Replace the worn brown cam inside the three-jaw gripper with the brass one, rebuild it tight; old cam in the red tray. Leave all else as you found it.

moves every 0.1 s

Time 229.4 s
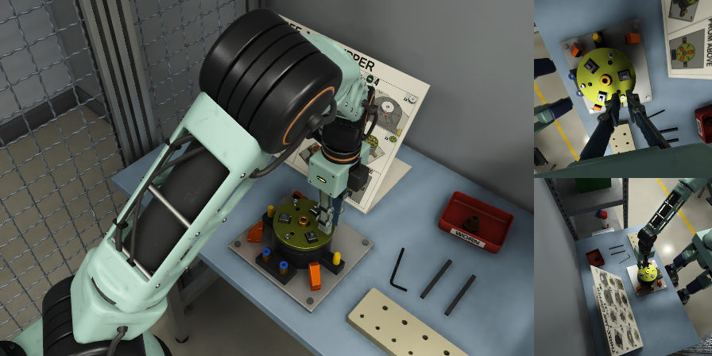C547 R531688398500600500558500582016e502563337

R500500500500445501500e517508486
R500500500500444500500
R500500500501444500500
R499501500500450500500
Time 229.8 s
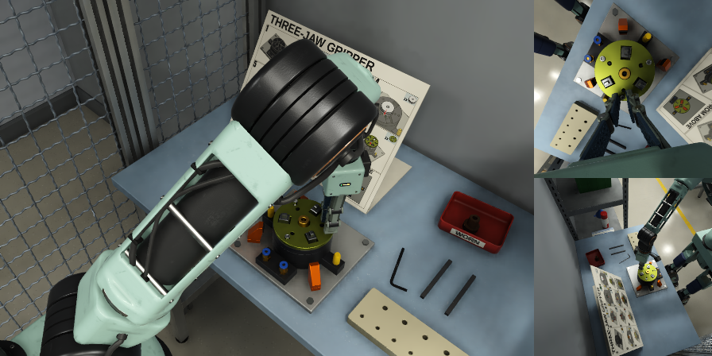C547 R531688398500600500479500598016e509566331

R500501500500471500500
hold
R500500500500499500500
R500500500500500500491
hold
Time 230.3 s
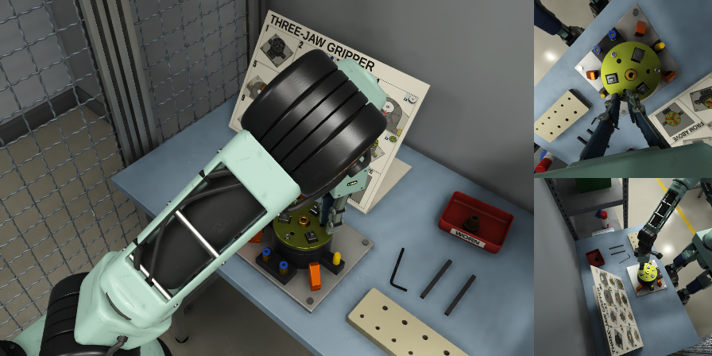C547 R531688398500600500462500593016e510568329

hold
hold
hold
hold
hold
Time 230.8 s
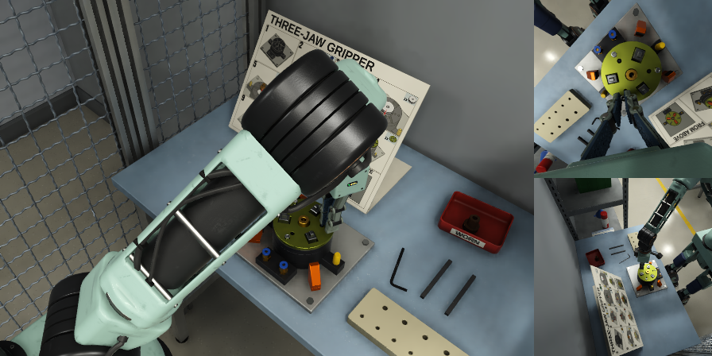C547 R531688398500600500462500593009e511568329

hold
hold
R500500500500515500500
R500500500500537500500
R500500500500551500500
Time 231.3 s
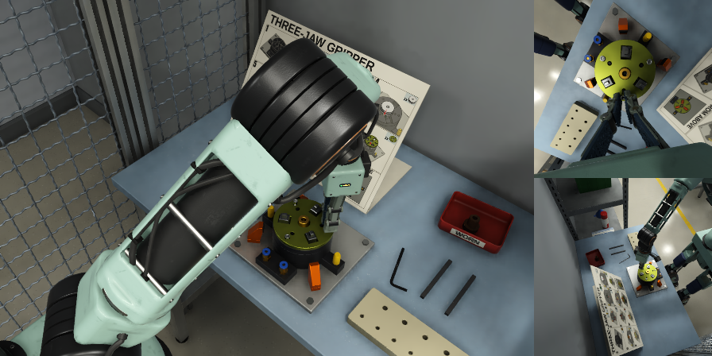C547 R531688398500600500498500600009e508566331

R500500500500555500500
R500500501500555500500
R500500501500555500500
R500500501499556499500
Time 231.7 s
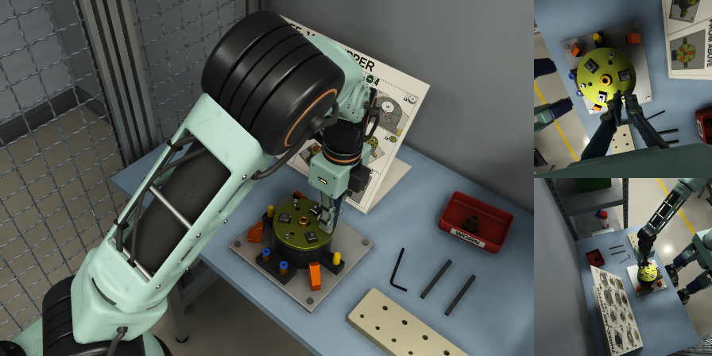C547 R531689398500600500573500569009e502563336

R500500500499556499500
R500501500500556500500e490496509
R500501500500555500500
R500501500500555500500
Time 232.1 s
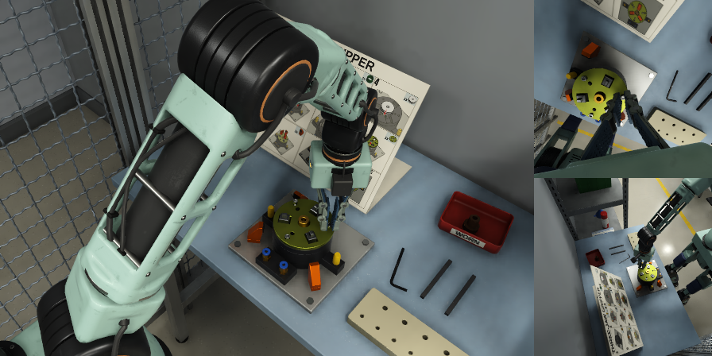C547 R531689398500600500600500492009e497561341

R500501500500555500500
R500501500500555500500
R500501500499556500500
R500501500499556500500
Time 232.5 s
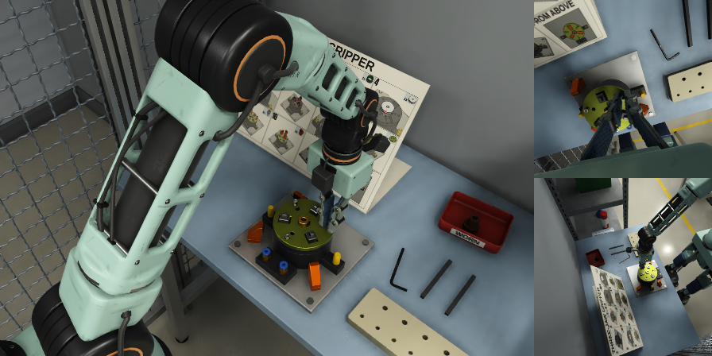C547 R532689398500600500560500420008e492560346

R500501500500555500500
R500501500500555500500
R499501500499555500500
R499501500499555500500
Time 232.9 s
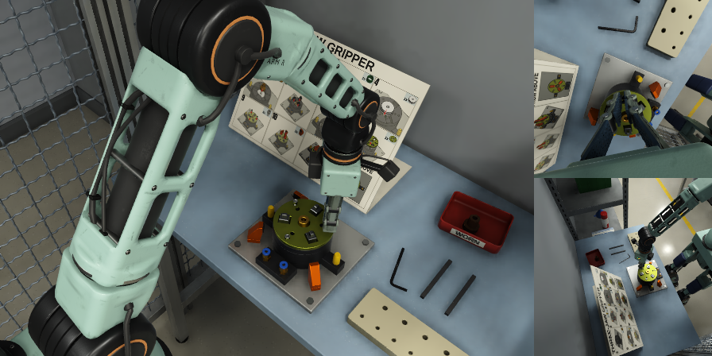C547 R532689398499600499482499402008e487559351

R499501500500555499500
R500502500500555499500e492501508
R500502500500555500500
R500502500500556500500
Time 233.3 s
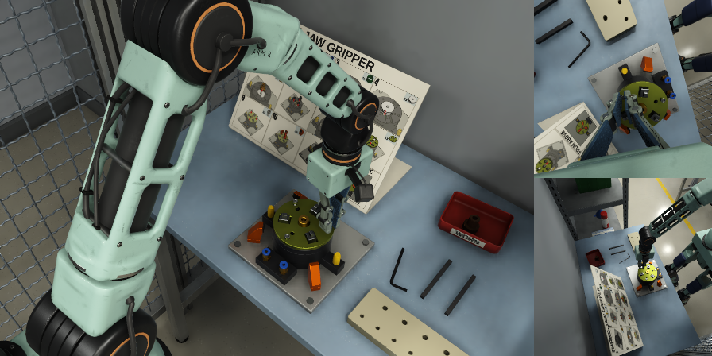C547 R531689397500600500415500448008e483559354

R500502500500555500500
R500502500499555500500
R500502501499555500500
R500502501500541500500
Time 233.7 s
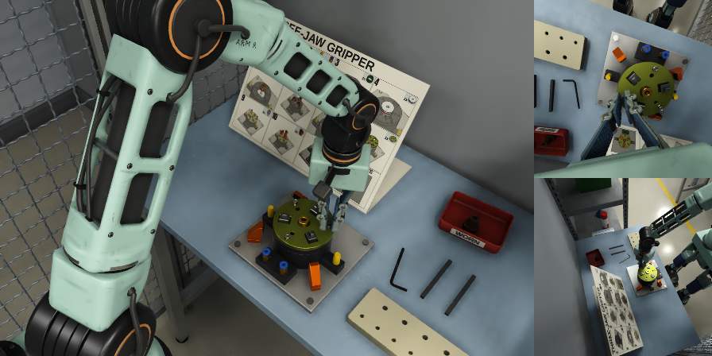C547 R531689397499600500403499525008e478560359

R500502501500519500500
hold
hold
R500501500500499500508
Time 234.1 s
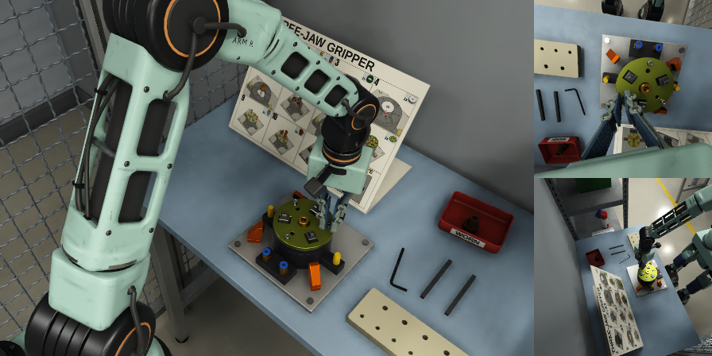C547 R531689397499600500406499535008e477561360

R500500501500495500500
R500500501500476500500
R500500500500455500500
R500500499500446500500
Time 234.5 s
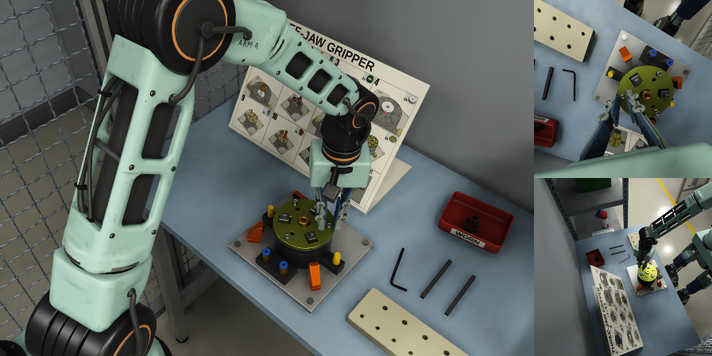C547 R531688398499600499400499490016e479560359

R500500499500444500500
R500500500501444500500
R500500500501444500500
R501500500500445500500
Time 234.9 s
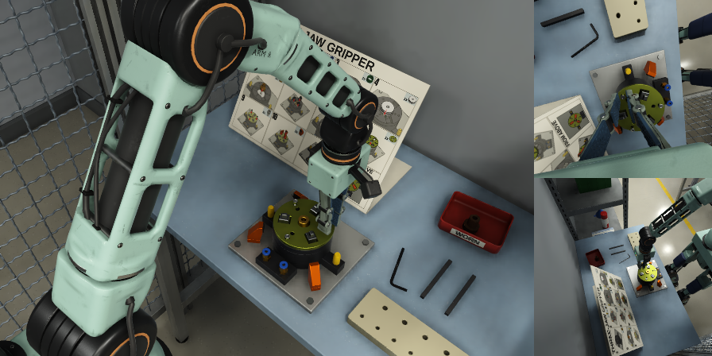C547 R531688398500600500441500419016e483559354

R501500500500445500500
R500501500500445501500
R500501500500445501500e514501488
R500500500500445500500
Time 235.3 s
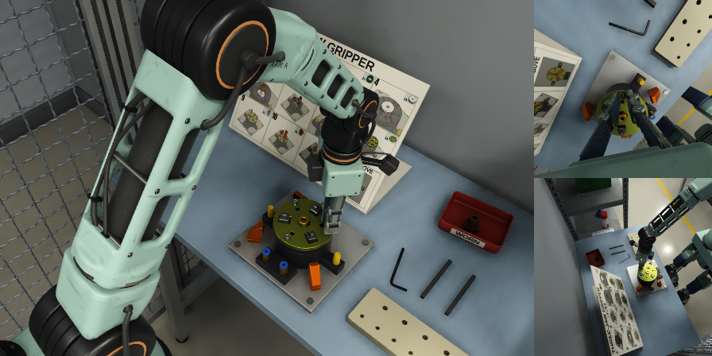C547 R532689398500600500521500402016e488559349

R500500500500444500500
R500500500500445500500
R500501500500445500500
R500501499500446500500
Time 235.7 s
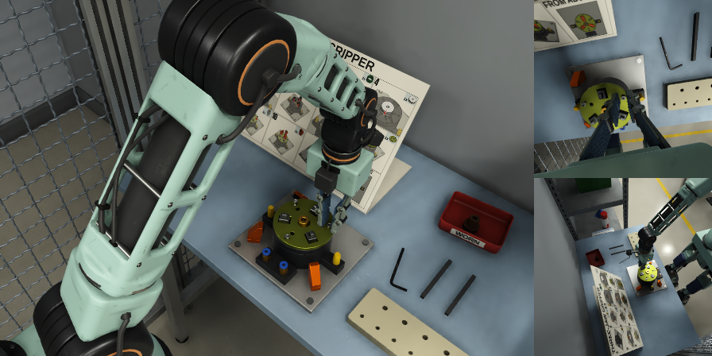C547 R531688398500600500586500449016e493560345

R499501499500445500500
R500501499500444500500
R500501499499444500500
R500501499499444500500
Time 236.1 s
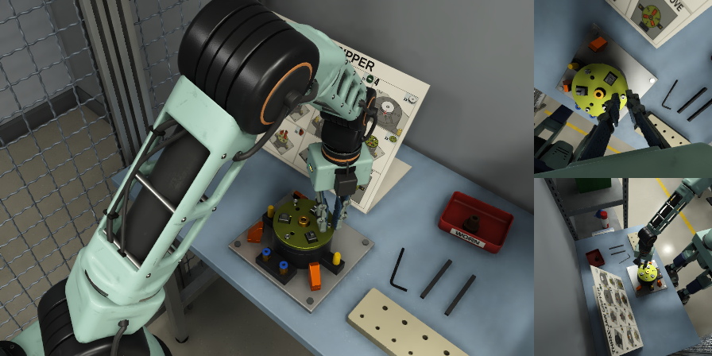C547 R531688398500600500598500520016e497561341

R500500500500444501500e516506487
R500500499500444501500
R501501500500445500500
R500500501500445500500
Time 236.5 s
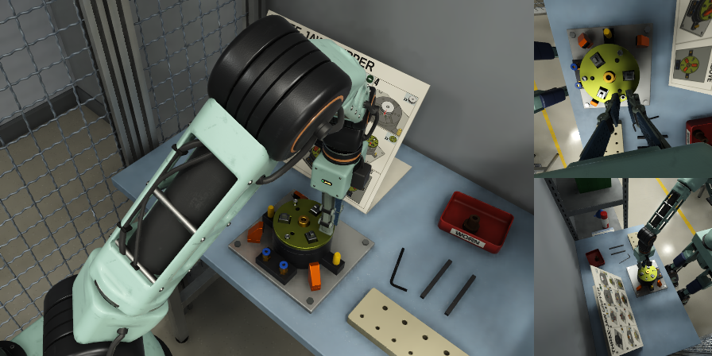C547 R531689398500600500541500591016e503563335

R500500501500445500500
R501500500501445500500
R500500500500448500500
R500500500500468500500
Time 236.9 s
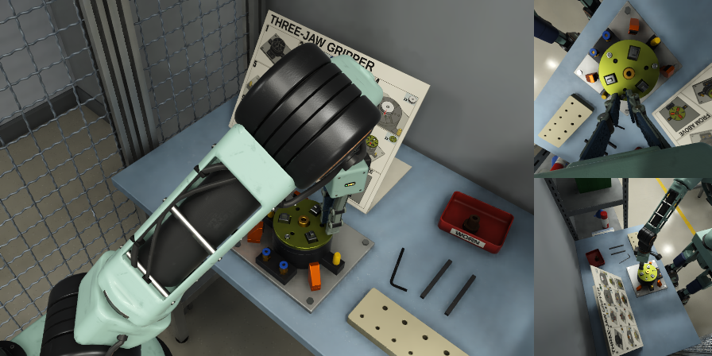C547 R531688398500600500466500594016e509567330

R500501500500488500500
hold
hold
R500501500500501501491
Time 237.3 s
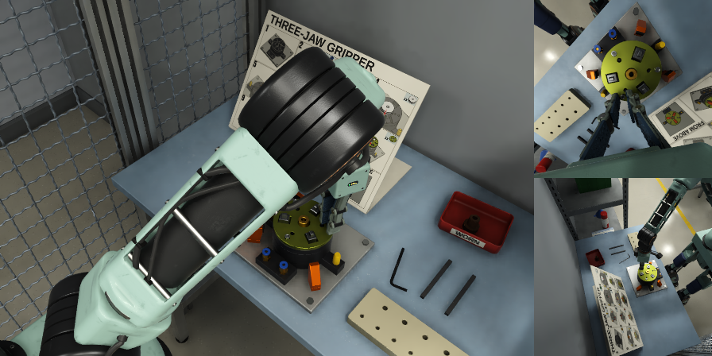C547 R531688398500600500462500593016e510567330

hold
R500502500500500500500
hold
R500502500500504500500
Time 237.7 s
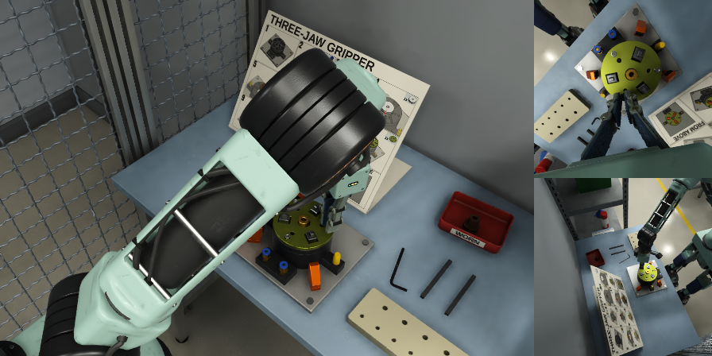C547 R531689398500600500463500593009e510567330

R500502500500523500497
R500502500500544500500e490494509
R500502500500554500500
R500502500499556500500
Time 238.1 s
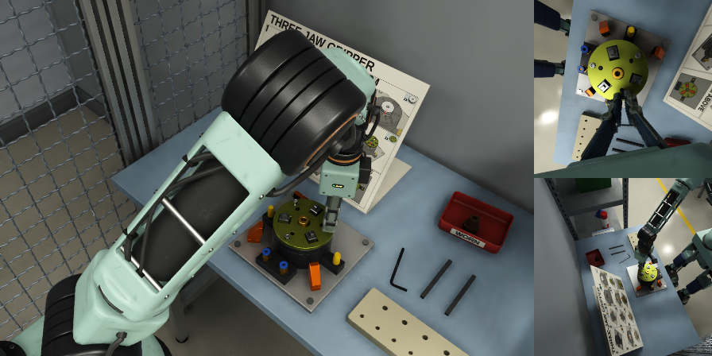C547 R531689398500600501525500597008e506565333

R500502501499557500500
R500502501500557500500
R500502501500556499500
R500502501499556499500
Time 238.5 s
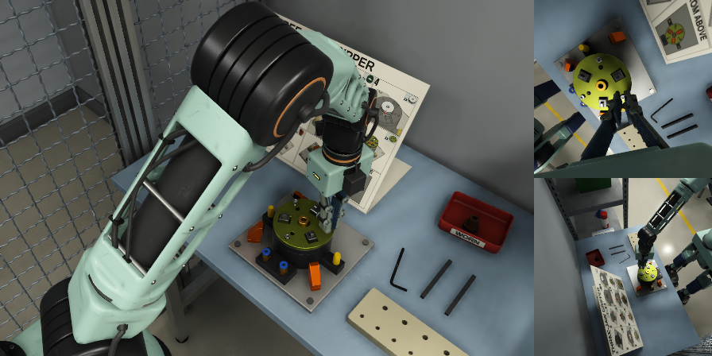C547 R531689398500600500589500545008e500562338

R500502501499556500500
R500502501500556500500
R500502501500557500500
R500502501500556499500
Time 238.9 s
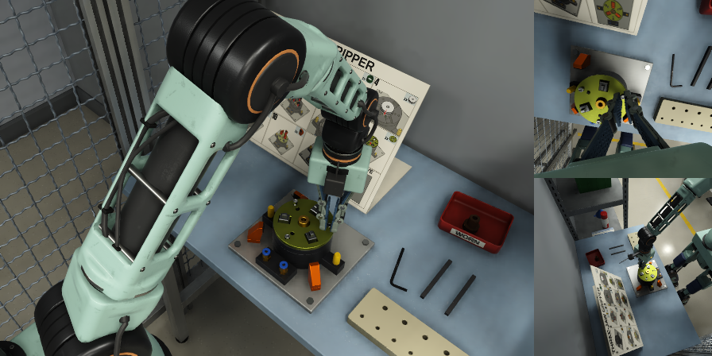C547 R531689398500600500593500464008e495560343

R500502501500556499500e491498509
R501502501500556500500
R501502501500556500500
R500501501500556500500
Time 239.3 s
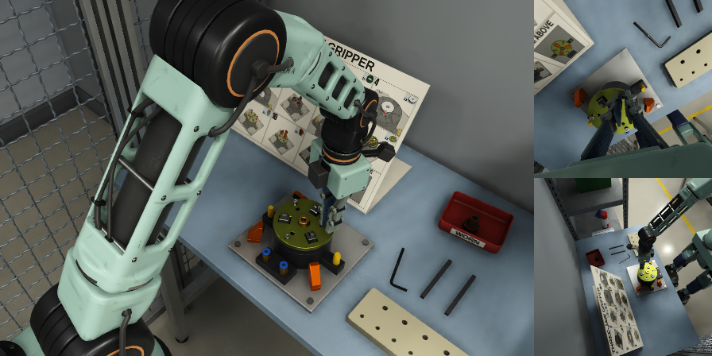C547 R531689398500600499536500407008e491560347

R500501501500557499500
R500501501500556499500
R500501501500556500500
R500502501500556500500
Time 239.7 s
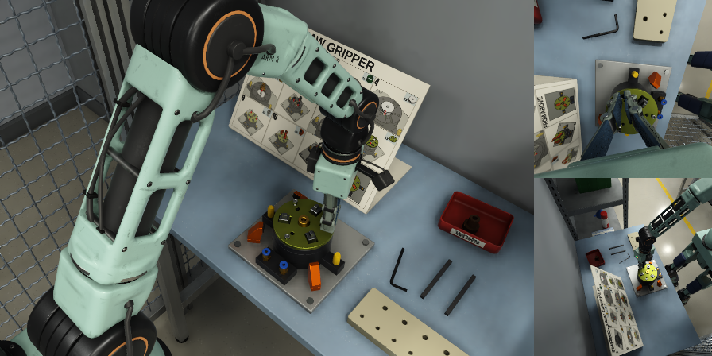C547 R531689398499600500454499411008e486559352

R501501500500555500500
R501501500500555500500
R501501500499555500500
R500501500499555499500
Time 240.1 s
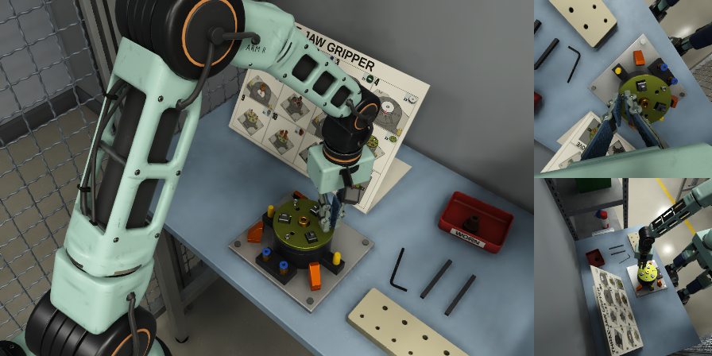C547 R531689398499600500403499474008e481560357

R500502500499556499500
R500501500500552500500
R500501500500532500500
hold
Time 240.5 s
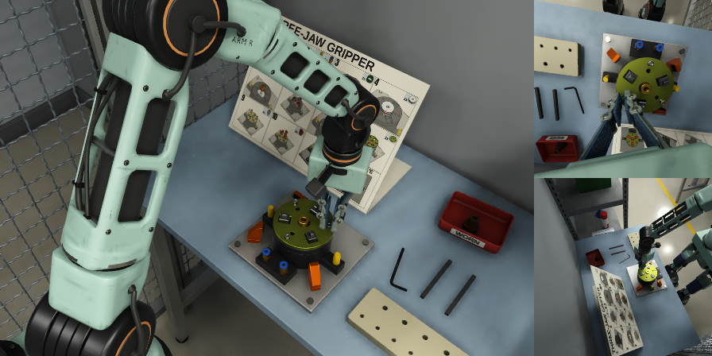C547 R531689398499600500406499534008e477561361

R500501500499502500500
hold
hold
R500500500500499499508
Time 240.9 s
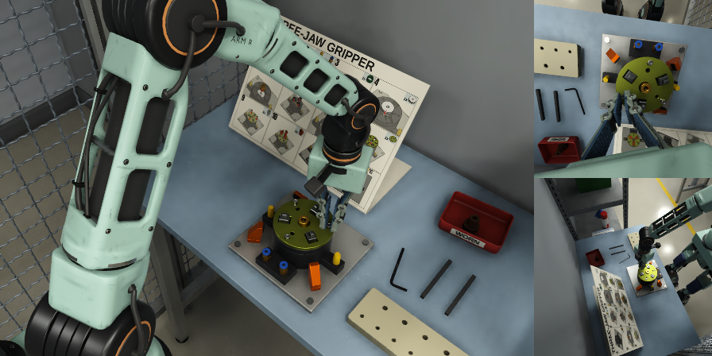C547 R531689398499600500406499534008e477561361

R500500500500495500500
R500500500500477500500
R500500500500456500500e511497488
R500500500500447500500
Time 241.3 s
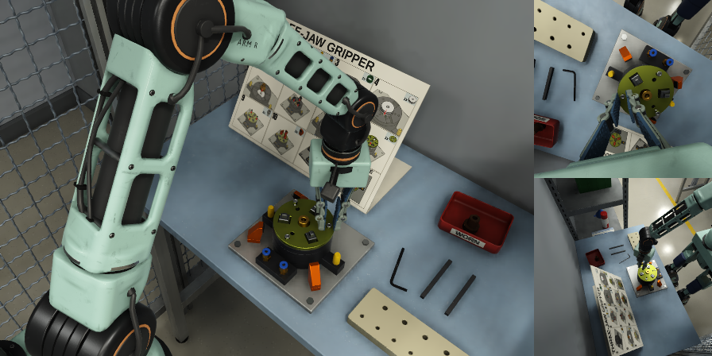C547 R531688398500600499400500490016e479560359

R500501499500445500500
R500501500501445501500
R500501499500446501500
R501501499500446500500
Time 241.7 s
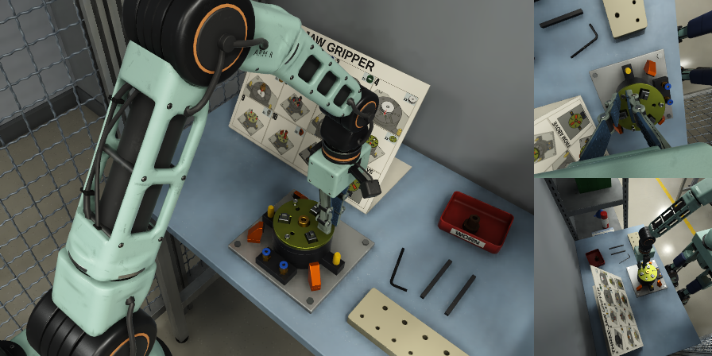C547 R531688398500600499439499421016e483559354

R500501499500445500500
R500500500500444500500
R500499501500445500500
R500500501500445501500
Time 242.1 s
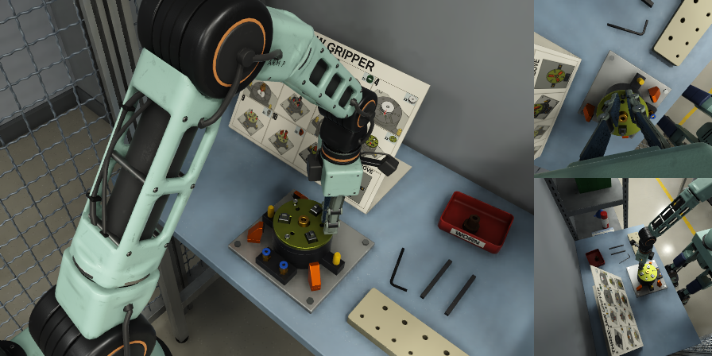C547 R531688398500600499518499402016e487559350

R500500500500445501500
R500500499500446500500
R499500499500445500500
R500501500500445501500
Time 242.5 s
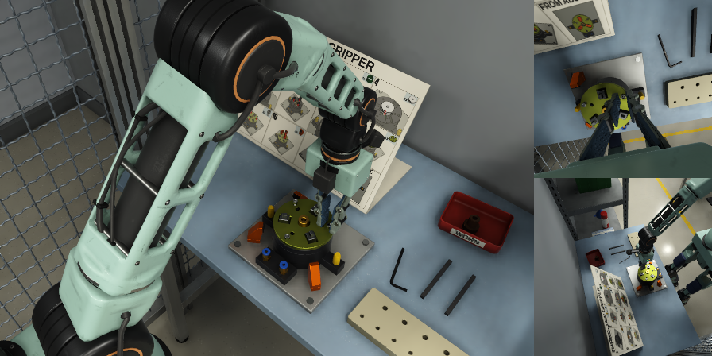C547 R531688398500600499584499446016e492560346

R501501500500445501500
R500501499500445500500e514503487
R500501499500446500500
R500501499500446500500
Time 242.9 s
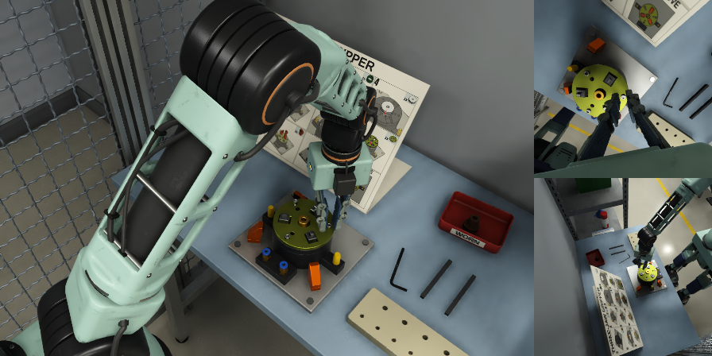C547 R531688398500600500597500526016e498561341

R500501500500446500500
R500501500500445500500
R500501499500445501500
R500501499500446501500
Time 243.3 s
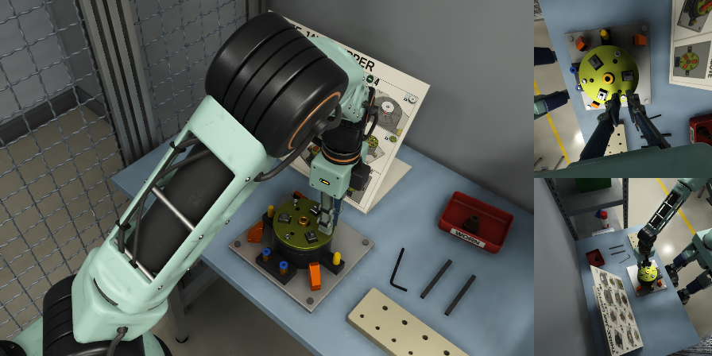C547 R531689398500600500546500589016e503563336

R500499501500446500500
R500499501500446500500
R500500500501449500500
R500501500501468500500
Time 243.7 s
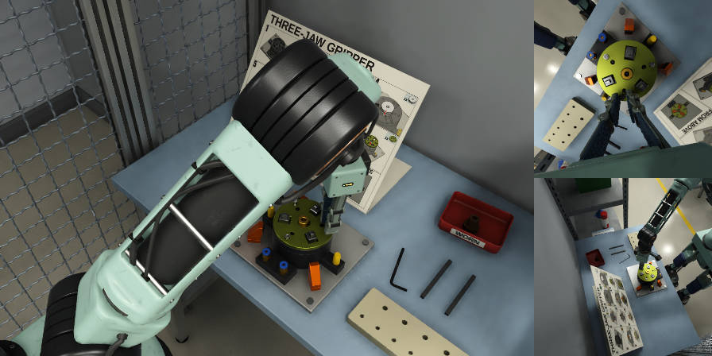C547 R531688398500600500472500596016e509566331

R500502500
hold
hold
R500500500500500500484
R500501500
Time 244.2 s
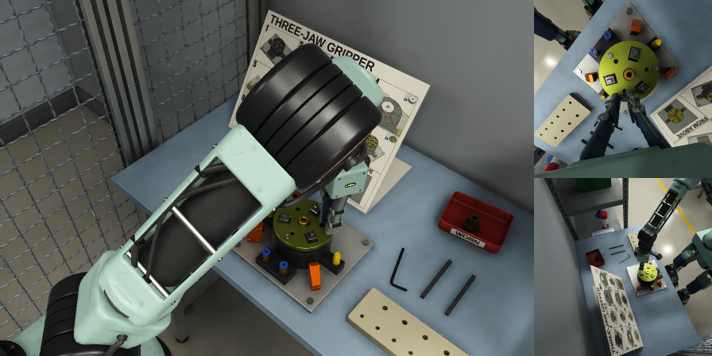C547 R531689398500600501469499595016e509567330

hold
hold
hold
hold
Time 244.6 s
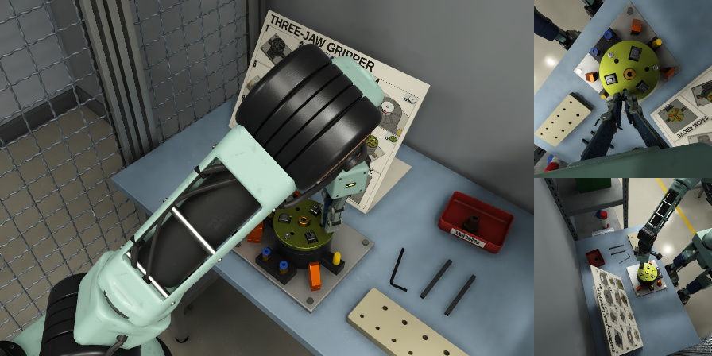C547 R531689398500600500469500595008e509567330

R500502500500504500500
R500502500500523500500
R499502501500543500500
R499502501499551500500
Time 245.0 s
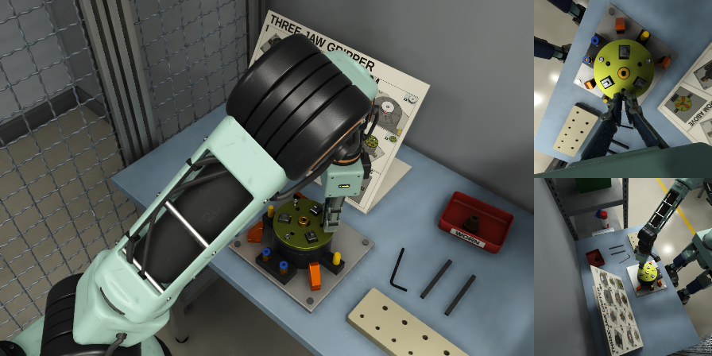C547 R531689398500600501501499600008e507565332

R500502501499553500500e489495511
R500502501500555500500
R500502501500555500500
R500502501500554500500
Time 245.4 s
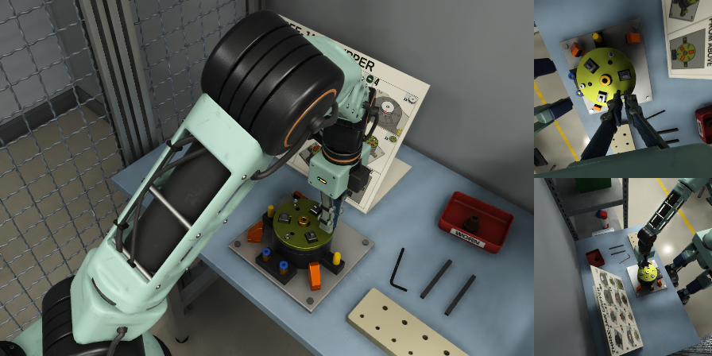C547 R531689398500600500573500569008e502563337

R499502501500554500500
R500502501500555500500
R500502501499554500500
R500502501499554500500
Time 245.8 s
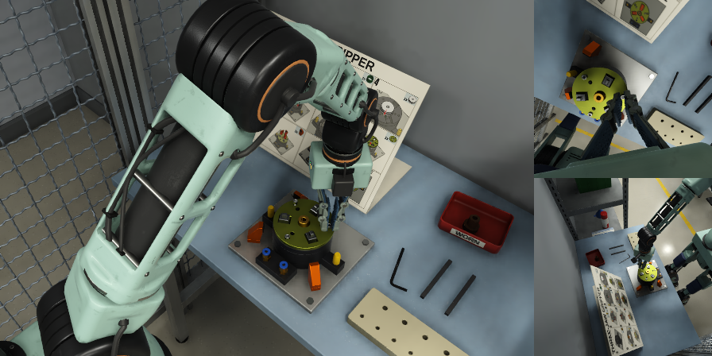C547 R531689398500600500600500495008e496561342

R500502501500555499500
R500501501500554499500
R500501501500554500500
R500501501500555500500
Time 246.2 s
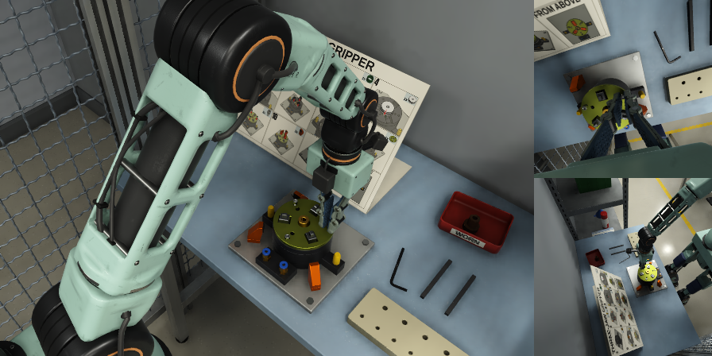C547 R531689398500600500566500425008e491560347

R500501501500555499500
R500501501500554499500
R500501500500553500500
R500501500500554500500
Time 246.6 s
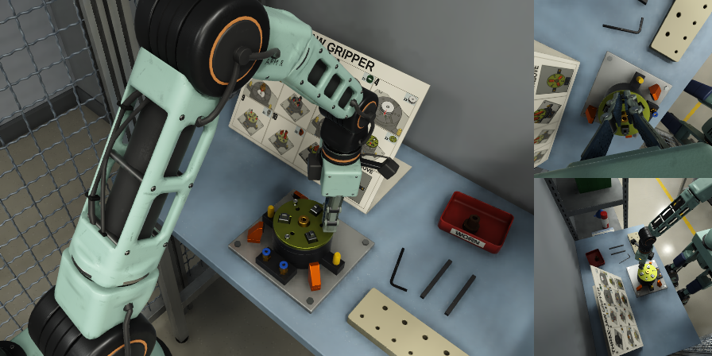C547 R531689398500600500489500401008e486559351

R500501500500553500500e493501508
R500501500499554500500
R500501500499554500500
R500501500500554499500
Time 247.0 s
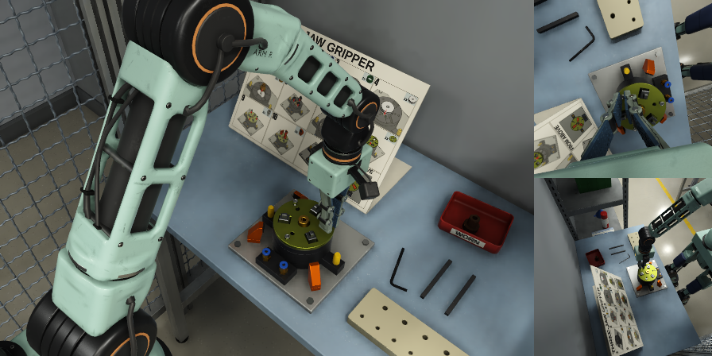C547 R531689398499600499421499439008e483560355

R500501500500550499500
R500501500500532500500
hold
hold
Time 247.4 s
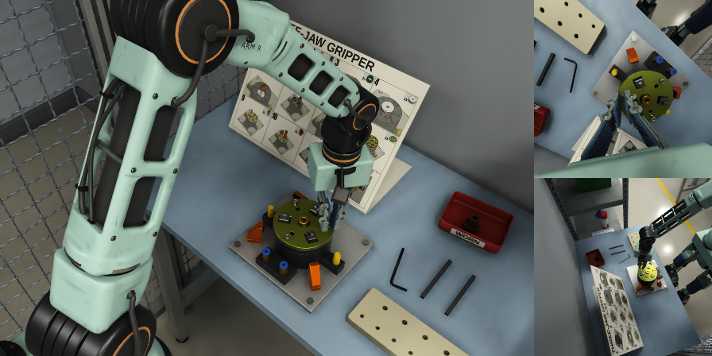C547 R531689398499600500402499483009e480560357

hold
R500501500500518500500
R500501500499537500500
R500501500499544500500
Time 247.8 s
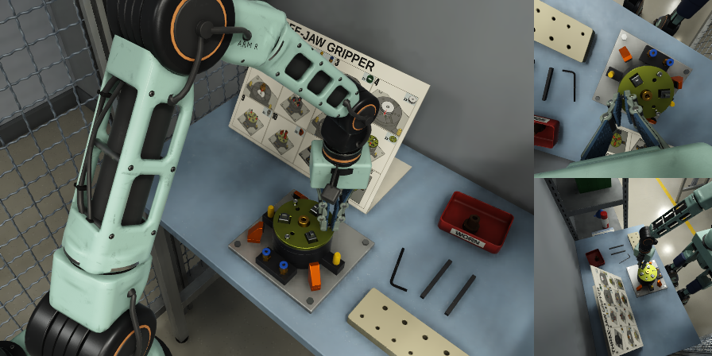C547 R531689397499600500400499510008e478560359

R500501500500542500500
R500501500500527499500
R500500500500492500500
hold
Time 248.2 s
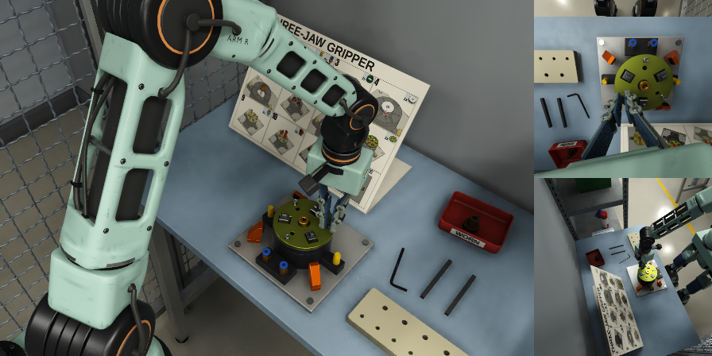C547 R531689397500600500408500539008e476561361

hold
hold
hold
R500500500500500500514
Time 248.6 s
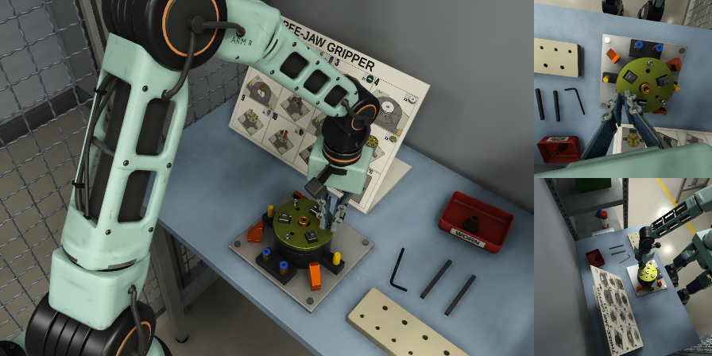C547 R531689397499600500406499534008e477561361

R500500500500500500510
hold
hold
R500499500
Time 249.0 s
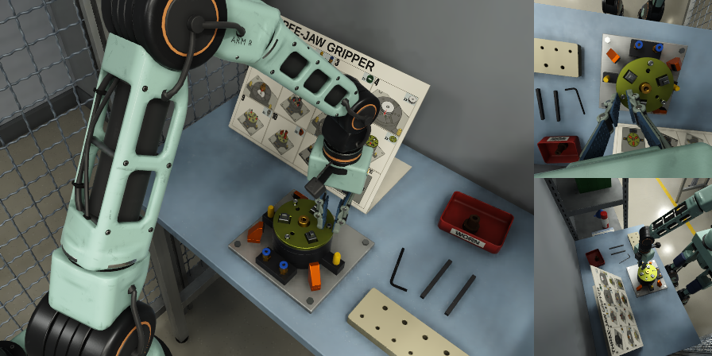C547 R531688397499600500406499534018e477561361

R499491500
R499483500500499500500
R499481501500495500500
R500485502500490500500
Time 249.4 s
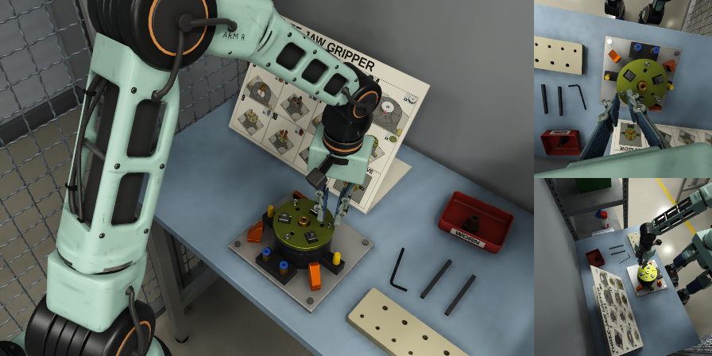C547 R531682398499600500404499529018e475559358

R499492502500479500500
R498497503500469500500
R496501504500461500500
R496501504500456500500
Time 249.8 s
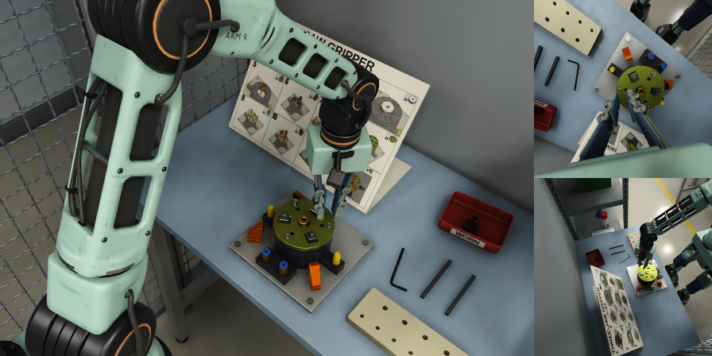C547 R530681399499600500401499488018e476558355

R496500504500454500500
R496500504500454500500
R496500504500453500500
R496500504500454500500
